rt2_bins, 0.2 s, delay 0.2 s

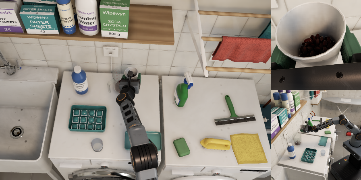R 635 -430 232, 55 -79 -26, -77 -60 20, 66. Camera 111 153 1424, 33 -39 -86, -69 -72 6

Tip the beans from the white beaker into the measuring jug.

0 132 114 127 123 135 129 88
